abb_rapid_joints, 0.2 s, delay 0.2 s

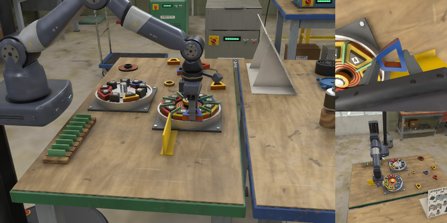R joints 4 63 52 0 65 -1, 666 -41 96, 1 0 -100, -5 -100 0, 52. Torso joints 590. Base. Camera 754 -1169 641, -14 89 -43, 99 14 -3
MoveAbsJ [3.9,62.9,51.7,0.0,64.6,-1.1], vmax, fine, tool0;
g_MoveTo 51.6;
Set_torso [590.1];
Set_base [0.0,0.0,0.0];

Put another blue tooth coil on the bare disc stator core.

MoveAbsJ [-5.4,53.0,70.0,0.1,56.4,-23.5], vmax, fine, tool0;
g_MoveTo 43.6;
Set_base [-0.2,0.0,0.0];
